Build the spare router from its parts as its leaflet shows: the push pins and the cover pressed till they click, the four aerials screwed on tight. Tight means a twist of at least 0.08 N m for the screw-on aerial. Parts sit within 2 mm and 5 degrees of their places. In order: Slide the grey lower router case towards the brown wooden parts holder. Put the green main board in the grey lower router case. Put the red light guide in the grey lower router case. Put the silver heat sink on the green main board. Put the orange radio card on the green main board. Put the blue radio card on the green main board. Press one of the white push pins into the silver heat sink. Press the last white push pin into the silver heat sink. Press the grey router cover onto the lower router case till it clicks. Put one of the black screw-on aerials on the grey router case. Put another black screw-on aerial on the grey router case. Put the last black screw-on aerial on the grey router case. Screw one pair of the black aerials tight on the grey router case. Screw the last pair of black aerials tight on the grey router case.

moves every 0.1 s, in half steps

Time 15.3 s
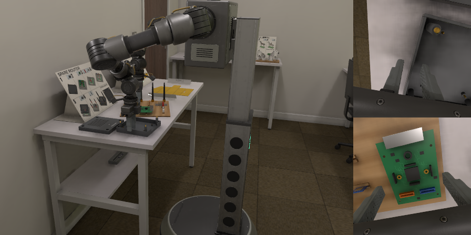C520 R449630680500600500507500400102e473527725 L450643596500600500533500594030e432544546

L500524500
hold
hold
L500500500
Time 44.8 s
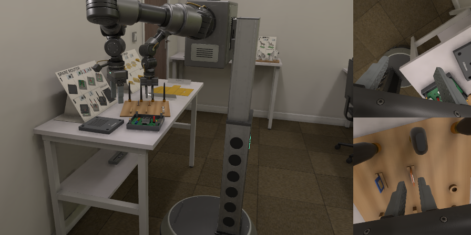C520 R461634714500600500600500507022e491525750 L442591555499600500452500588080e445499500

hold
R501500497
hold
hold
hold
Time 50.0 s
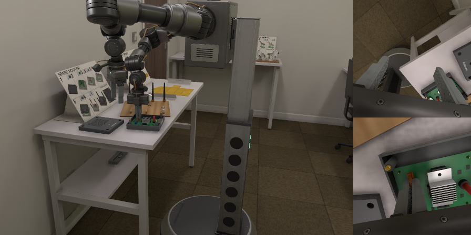C520 R453641639500600500599500488003e465540689 L442591555499600500452500588080e445499500

R503500501500500500511
hold
R500500500
hold
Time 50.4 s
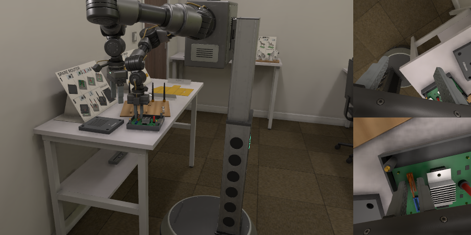C520 R454641639500600500599500488018e465540689 L442591555499600500452500588080e445499500

hold
hold
hold
R500488500
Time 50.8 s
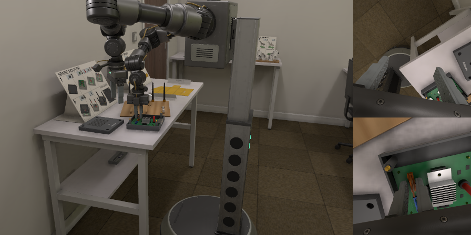C520 R454641639500600500599500488014e465540689 L442591555499600500452500588080e445499500

R500466500
R497446517
R495440545500496500500
R491452580500494500508
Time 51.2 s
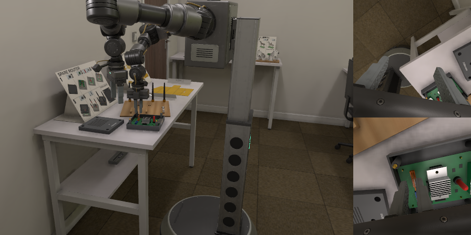C520 R453633642500600500599500489014e464533694 L442591555499600500452500588080e445499500

R489472608500492500500
R486488625500492500500
R486496630500490500500
R484500630500490500500
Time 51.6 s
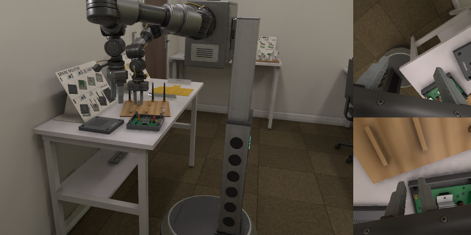C520 R450629664500600500600500494022e468528713 L442591555499600500452500588080e445499500

R486500630500490500500
R485500628500490500500
R484500630500490500500
R486502630500492500500
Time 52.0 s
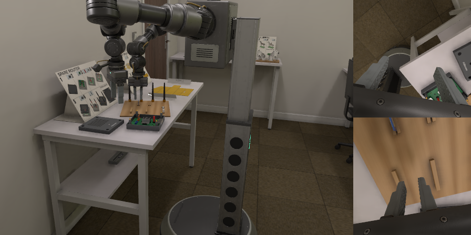C520 R447629690500600500600500501022e476524731 L442591555499600500452500588080e445499500

R485506628500492500500
R487516609500492500500
R491530576
R497530539
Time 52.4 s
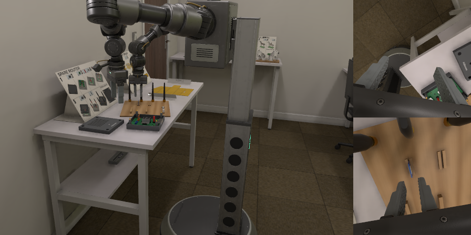C520 R444632711500600500600500506022e482524740 L442591555499600500452500588080e445499500

R498518514
hold
hold
hold
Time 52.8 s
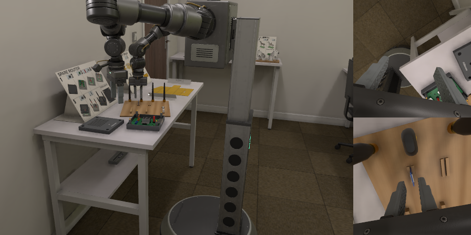C520 R444634712500600500600500506022e483526740 L442591555499600500452500588080e445499500

R500516500500498500500
R500532500
R502542499
R500538500
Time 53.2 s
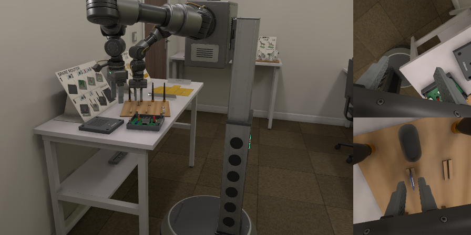C520 R444639712500600500600500507022e482529739 L442591555499600500452500588080e445499500

R500526500
R500514500
R500504500
hold
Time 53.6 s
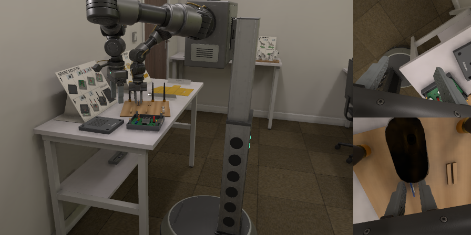C520 R444643713500600500600500507022e482532738 L442591555499600500452500588080e445499500

hold
R500500500500500500478
hold
hold
hold
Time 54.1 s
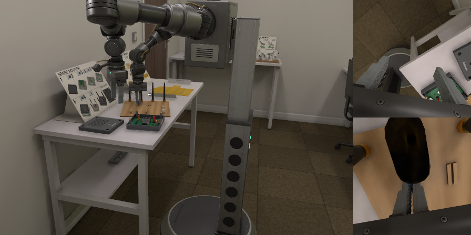C520 R444643713500600500600500507004e482532738 L442591555499600500452500588080e445499500

hold
hold
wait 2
R501468497e499470507
R499438489
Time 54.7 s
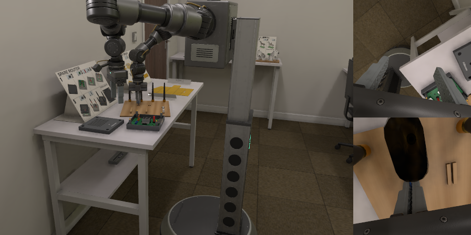C520 R444642712500600500600500507003e482531738 L442591555499600500452500588080e445499500

R490430449500504500500
R486448404500506500500
R479472372502508499500
R477488362502508499500
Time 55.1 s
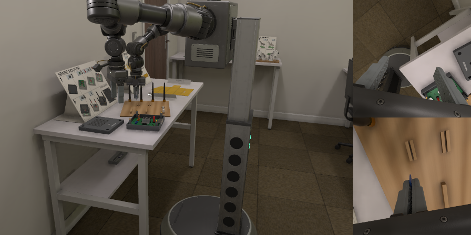C520 R442631697499600500600501504003e477524732 L442591555499600500452500588080e445499500

R483498357500508500500
R492500357500508500500
R506500359500510500500
R513498360500510500500
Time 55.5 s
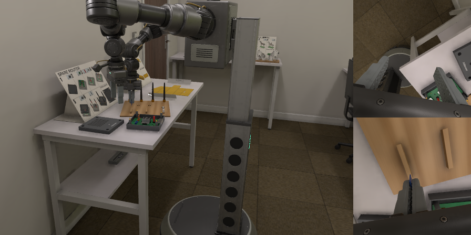C520 R440631670500600500600500498003e468528712 L442591555499600500452500588080e445499500

R526500362500508500500
R532500362498508501500
R542502363500508500500
R543504370500508500500
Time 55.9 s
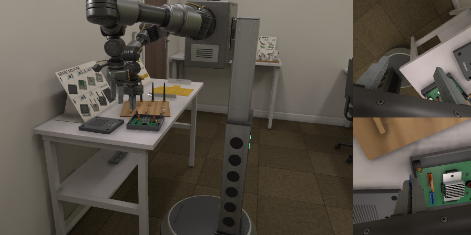C520 R446631643500600500600500492003e464532693 L442591555499600500452500588080e445499500

R539512394500506500500
R526518427500506500500
R515516462
hold
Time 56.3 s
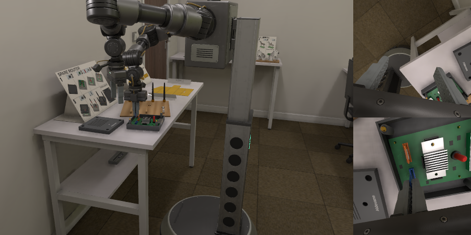C520 R452633626500600501599500488003e464536679 L442591555499600500452500588080e445499500

hold
hold
R500498500
hold
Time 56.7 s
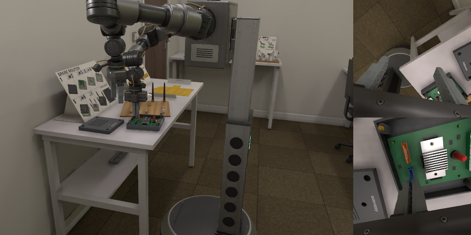C520 R452634627500600500599500488003e464536679 L442591555499600500452500588080e445499500

R500500500
R499508498
R501518497
R501522497
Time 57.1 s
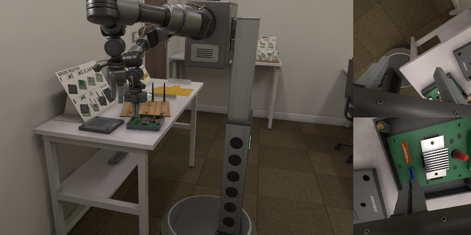C520 R452635626500600500599500488003e464537678 L442591555499600500452500588080e445499500

R502520499
R500516500
R500514500498500501500
R500516500
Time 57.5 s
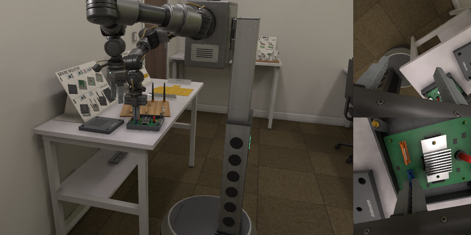C520 R452639626500600500599500488003e465540677 L442591555499600500452500588080e445499500

R501520502
R501514502
hold
hold
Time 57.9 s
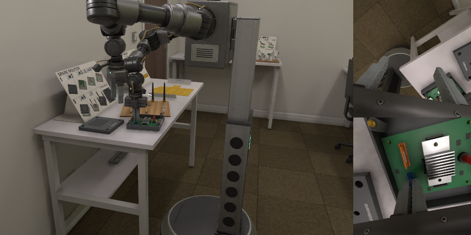C520 R452641626500600500599500488003e466542677 L442591555499600500452500588080e445499500

hold
R500500500500500500515
R500500500500500500511
hold
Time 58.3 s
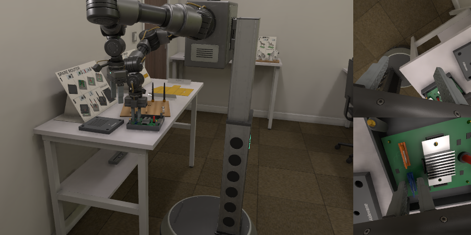C520 R452641626500600500599500488016e466542677 L442591555499600500452500588080e445499500

hold
hold
hold
R500486500
R500462500
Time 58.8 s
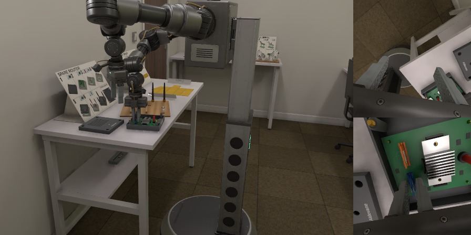C520 R452641626500600500599500488014e465541677 L442591555499600500452500588080e445499500

R514450520500498500500
R538458555500494500500
R563476587500492500516
R575490606500488500500
